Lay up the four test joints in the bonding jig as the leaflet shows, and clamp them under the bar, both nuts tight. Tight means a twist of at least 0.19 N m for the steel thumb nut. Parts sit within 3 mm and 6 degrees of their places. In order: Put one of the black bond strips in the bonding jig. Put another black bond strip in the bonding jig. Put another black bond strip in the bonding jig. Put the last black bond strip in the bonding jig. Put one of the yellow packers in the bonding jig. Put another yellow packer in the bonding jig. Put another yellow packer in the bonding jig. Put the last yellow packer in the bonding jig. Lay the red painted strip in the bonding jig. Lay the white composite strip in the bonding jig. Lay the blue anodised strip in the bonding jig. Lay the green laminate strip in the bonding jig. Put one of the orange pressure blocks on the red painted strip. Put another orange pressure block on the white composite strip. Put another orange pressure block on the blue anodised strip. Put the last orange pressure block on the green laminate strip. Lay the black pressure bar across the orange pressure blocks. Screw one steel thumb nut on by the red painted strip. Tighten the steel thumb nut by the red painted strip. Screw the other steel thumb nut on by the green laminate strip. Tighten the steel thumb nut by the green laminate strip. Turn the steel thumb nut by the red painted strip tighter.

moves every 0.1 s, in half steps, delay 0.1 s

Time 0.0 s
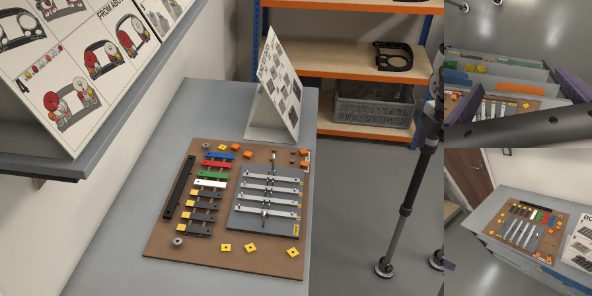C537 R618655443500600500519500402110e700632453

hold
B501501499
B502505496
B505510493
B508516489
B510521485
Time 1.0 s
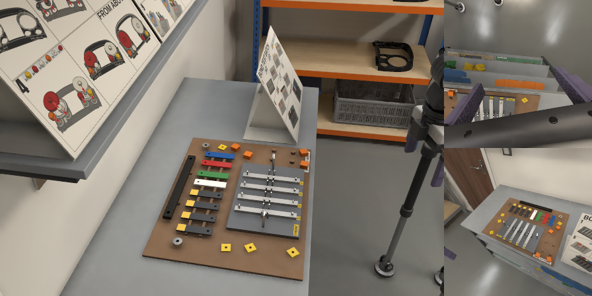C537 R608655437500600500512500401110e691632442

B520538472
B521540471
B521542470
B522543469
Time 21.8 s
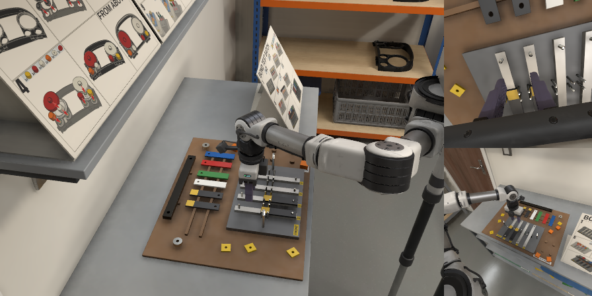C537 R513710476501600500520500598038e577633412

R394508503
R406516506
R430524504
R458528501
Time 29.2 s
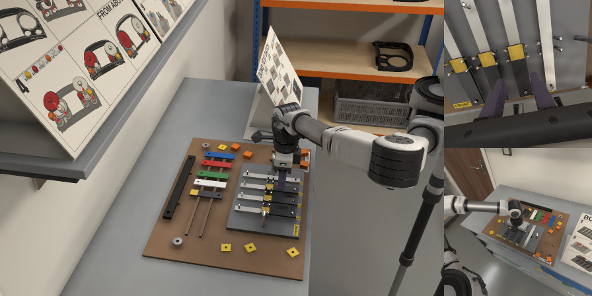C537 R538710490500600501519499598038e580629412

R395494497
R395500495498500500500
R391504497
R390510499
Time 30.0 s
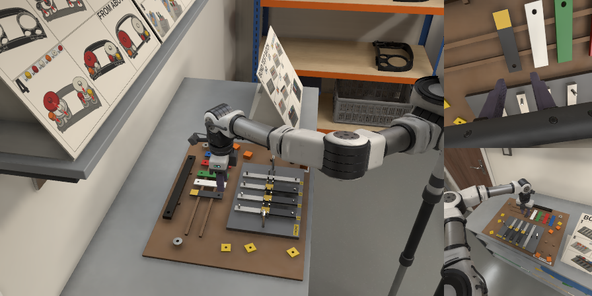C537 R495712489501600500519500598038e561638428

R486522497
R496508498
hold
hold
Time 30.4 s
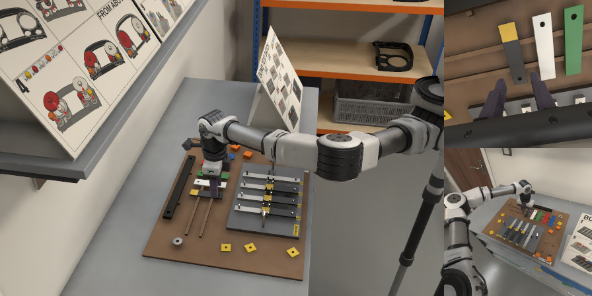C537 R492716488500600500519500598038e559641430

R500514502
R498526504500502500500
R498528502
R500524500
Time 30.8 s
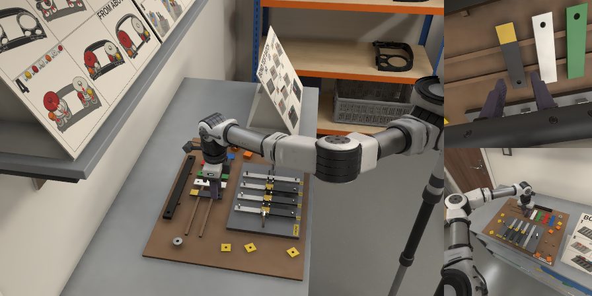C537 R491720489500600500520500598038e558642430

R502516500
R502510502
hold
hold
R500502500500500500477
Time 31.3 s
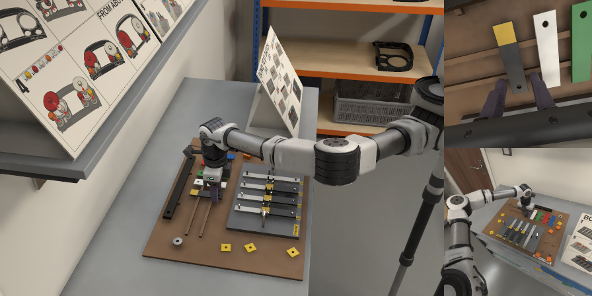C537 R492723489500600500520500598038e558644430

hold
hold
hold
hold
hold
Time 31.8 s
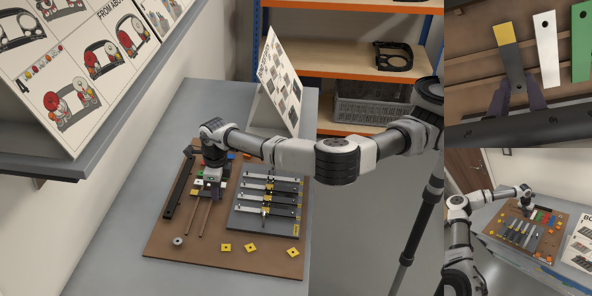C537 R492723489500600500520500598024e558644430

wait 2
R502486500
R508470501
R527452506500500502500
R551448508500500506500
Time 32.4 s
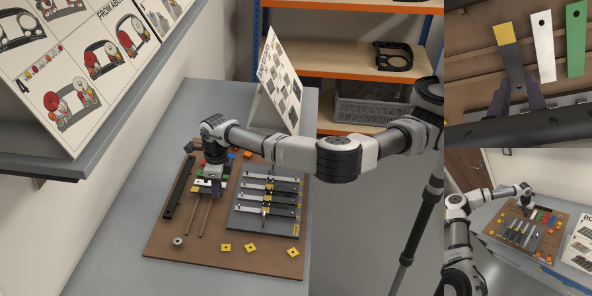C537 R493718489500600500520500598024e558642430

R571454514502500506500e539466461
R584464519502500506500e539472463
R590476523502500506500
R596486524502500504500
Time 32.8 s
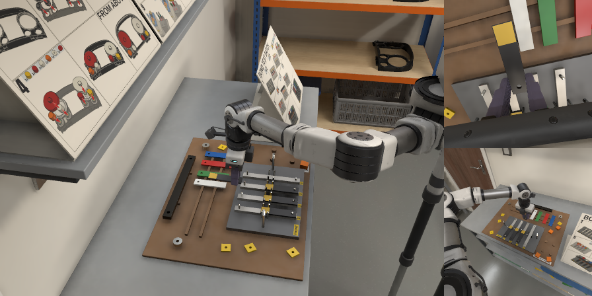C537 R509709492494600501520500598024e566635423

R600494522500500504500
R600500522
R600504520
R598510520
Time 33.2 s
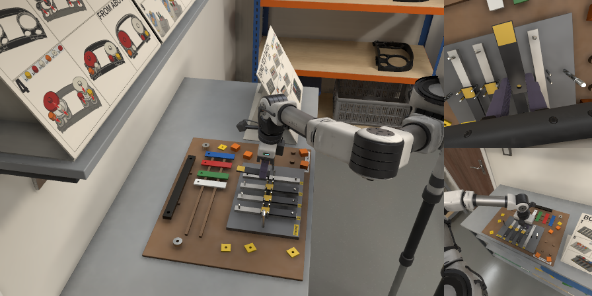C537 R530708497491600501520500598024e573629418

R592516520
R584520519
R557526513
R531528505502500500500
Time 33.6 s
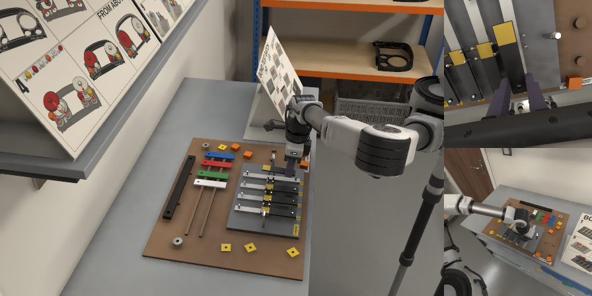C537 R548712501491600501520500598024e575627417

R512518501
R504506500
hold
hold
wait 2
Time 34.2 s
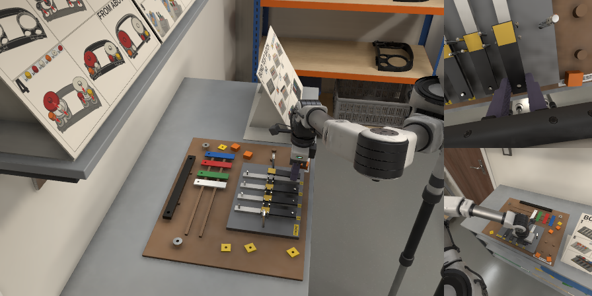C537 R551715502491600502520500598024e575628417

R500500502
R500504502
R500510500
R500512500
R500512500
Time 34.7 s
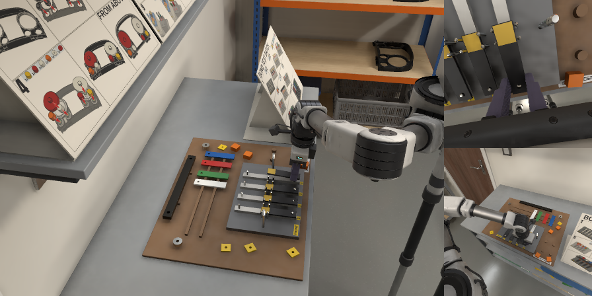C537 R551716502491600502520500598024e574629417

R500512500498500496500
R500510500497500488500
R498508500497500484500
R500504500497500488500
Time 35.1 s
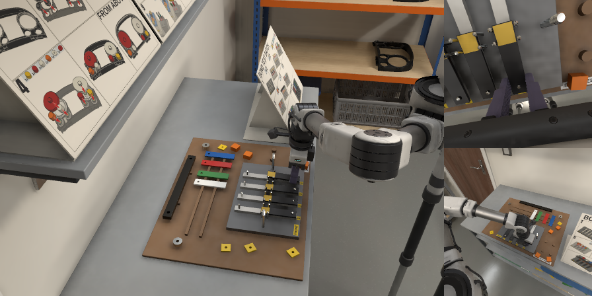C537 R551718502495600501520500598024e572630418

hold
hold
R500500500500500500515
R500500500500500500514
hold
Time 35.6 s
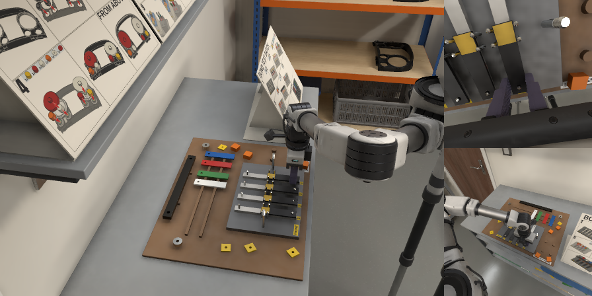C537 R551719502500600500520500598024e571631419

hold
hold
hold
hold
R498490500
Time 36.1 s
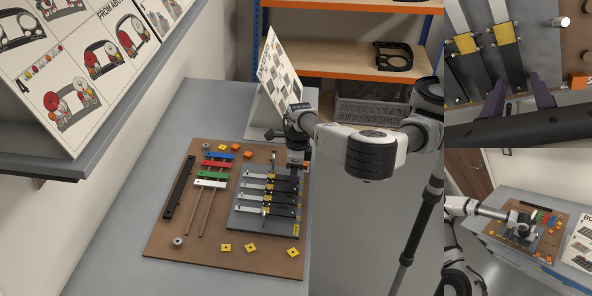C537 R551719502500600500520500598038e571631419

R498476498
R497470486
R497474468500496500500
R493482442500488500500
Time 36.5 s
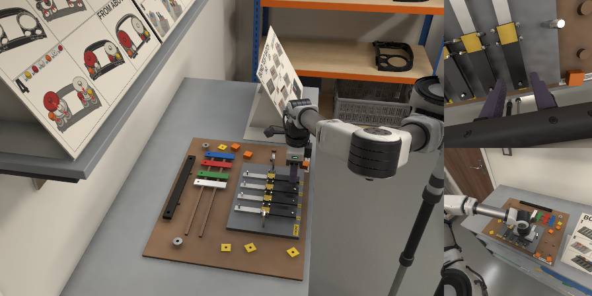C537 R550715501500600500520500598038e573629418

R489490421500478500500
R488494409500472500500
R486498407500468500500
R486498409500464500500e575504458
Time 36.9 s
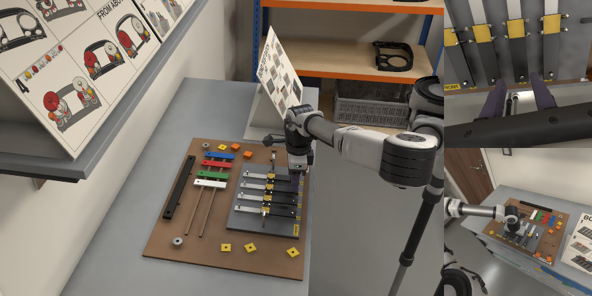C537 R549712485500600500506500600038e587627408

R486496409500464500500e574530454
R488496407500466500500e573536458
R490500404498466500500e568520470
R490502403498464500500
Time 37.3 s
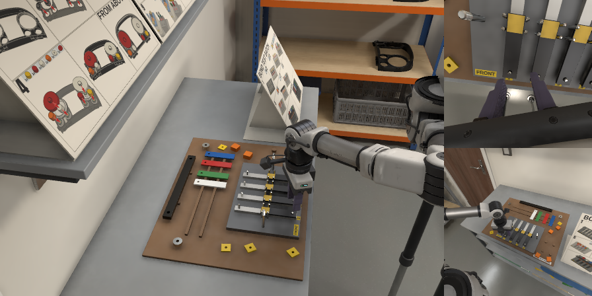C537 R546711466500600501480499598038e603631399

R490504401500464500500
R488512405500470500500
R489522413498476500500
R491526437498486500500
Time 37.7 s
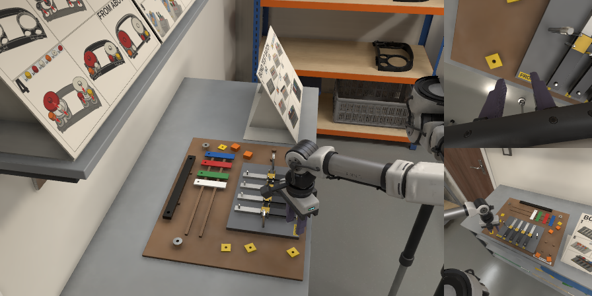C537 R544713445500600501456499590038e616633395

R493526462500494500500
R497518484
R500508496
hold
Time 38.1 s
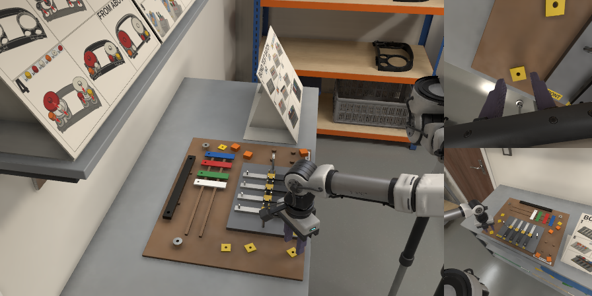C537 R542718435500600501450500587038e619635394

R500500500
hold
R500512500
R500524502500502500500
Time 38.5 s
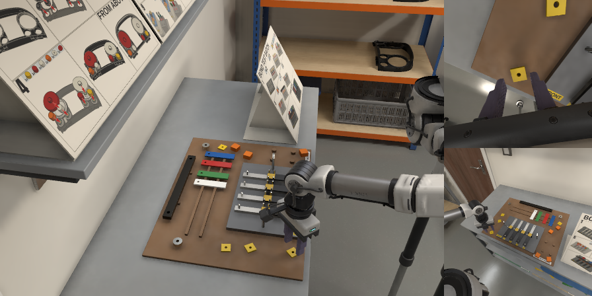C537 R542718435500600500450500587038e619636394

R500530502
R500528500
R500518502
R500510502
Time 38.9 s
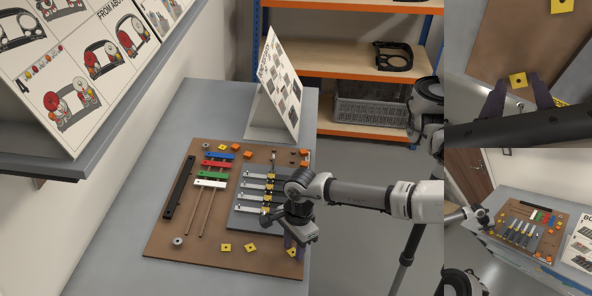C537 R542724435500600500451500587038e618638393

hold
hold
R500502500500500500477
hold
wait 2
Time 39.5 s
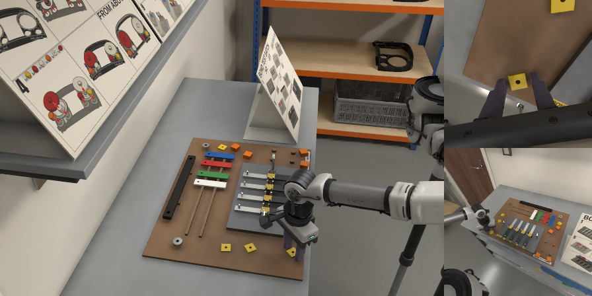C537 R542725435500600500451500587038e618639393

hold
hold
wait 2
R498486502
R496468504
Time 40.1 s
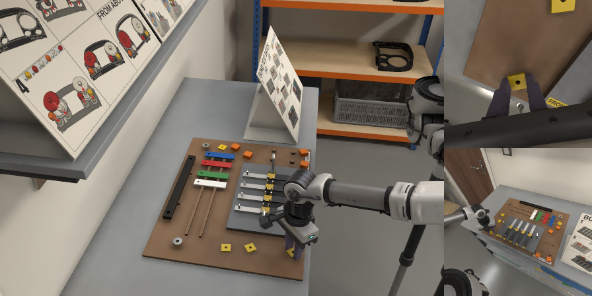C537 R542725435500600500451500587024e618639393

R491442507500502500500
R485422511500506500500
R476418520500516500500
R466426531500528500500
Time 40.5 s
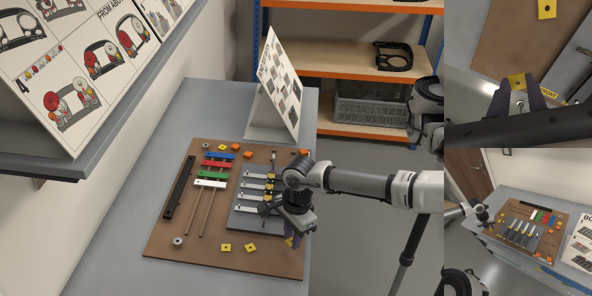C537 R540713437500600500453500588024e618633395

R457444544500534498500
R452458554500534500500
R449474564500534500500
R445486569500534500500
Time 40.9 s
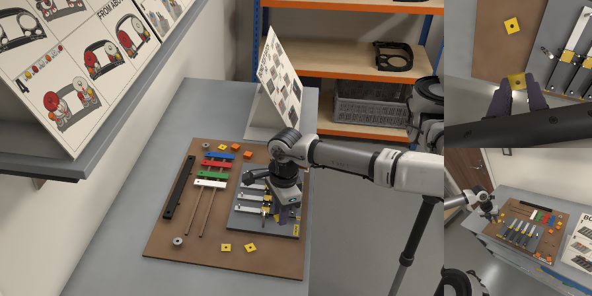C537 R532700446500600500474500596024e608628398

R441498567500534500500e418516529
R439506565500534500500
R441518565500534502500
R445528565500534502500
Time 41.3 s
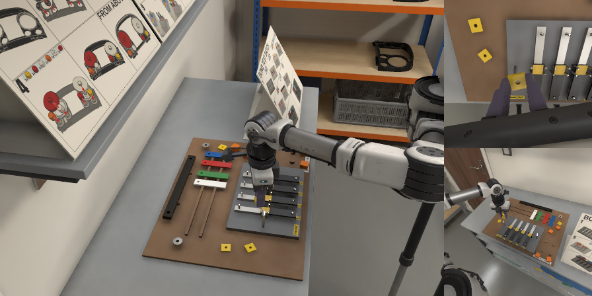C537 R520699460501600500499500600024e590631405

R452548552500526502500
R463560537500516500500
R480558520500508500500
R493542509
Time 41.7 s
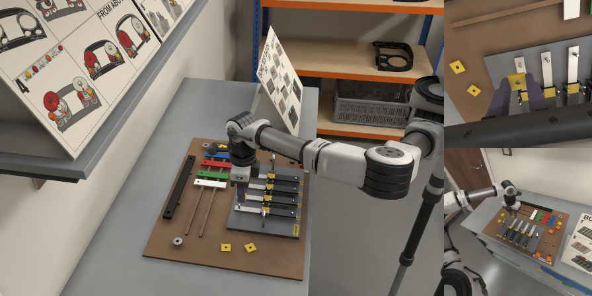C537 R509708471501600500518500598024e576637412

R500522502
hold
hold
hold
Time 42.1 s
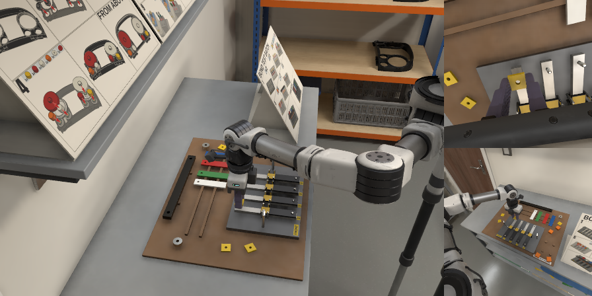C537 R509714472500600500519500598024e575640413

hold
hold
R502500500
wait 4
R498500500
R496502498
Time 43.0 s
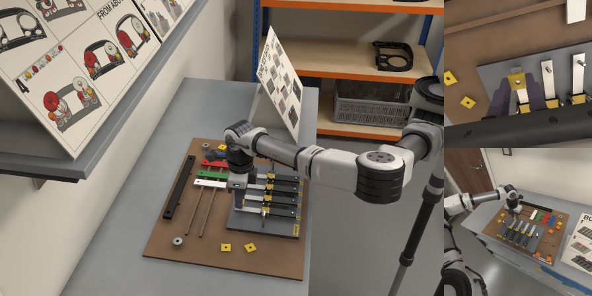C537 R509714472500600500519500598024e575640413

R498506498500502500500
R500510500
R500512500
R500512500
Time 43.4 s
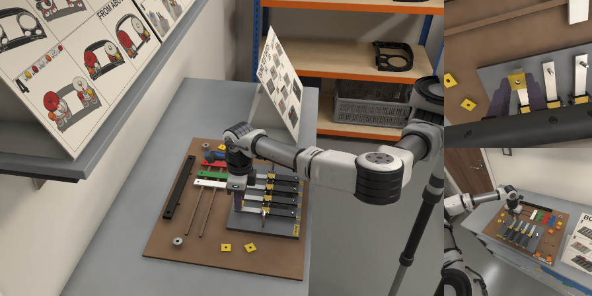C537 R508716472500600500520500598024e575641413

R500512498
R500514498
R500512500
R500510500
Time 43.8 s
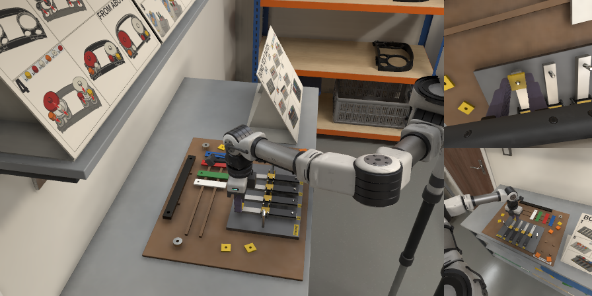C537 R508718472500600500520500598024e574642413

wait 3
R500500500500500500515
R500500500500500500514
hold
hold
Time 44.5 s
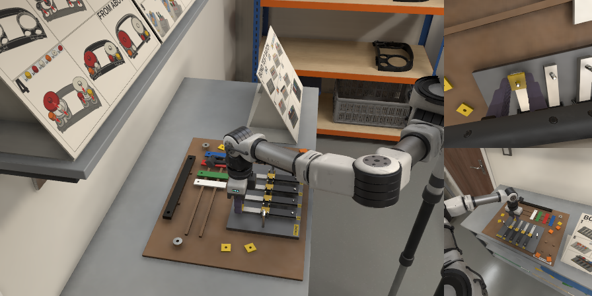C537 R508719472500600500520500598024e574642413

hold
hold
R500492500
R500478500
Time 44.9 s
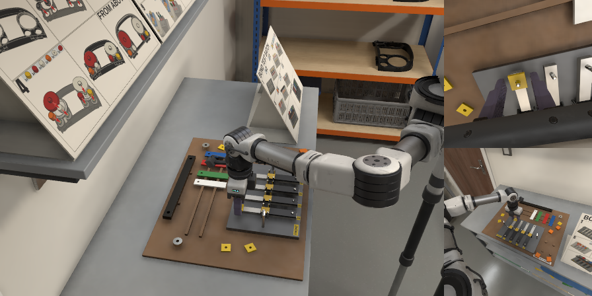C537 R508719472500600500520500598038e574642413

R497470492
R492472479500498500500
R486480457500494500500
R482486433500488500500
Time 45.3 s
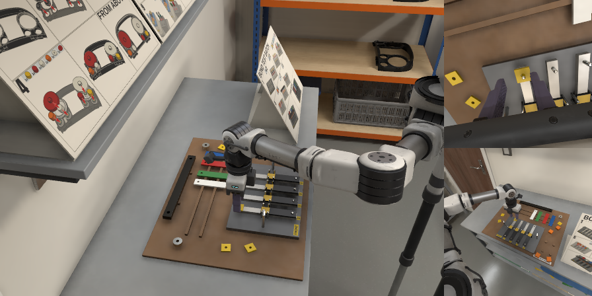C537 R507713469500600500519500598038e575640412

R479492413500484500500
R474498408500482500500
R474508410500482500500
R477516416500484500500
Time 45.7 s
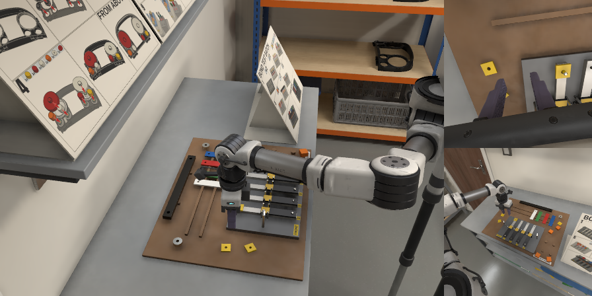C537 R502712451500600500507500600038e580640408

R481522435500490500500
R487528465
R493526487
R498512496498498502500
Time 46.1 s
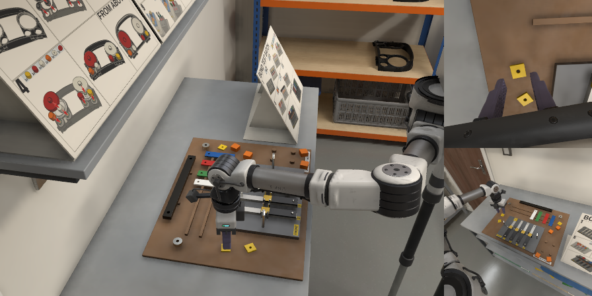C537 R499717440501600500501500600038e582643407

R500502500
R500500500500500500500
R500500500
hold
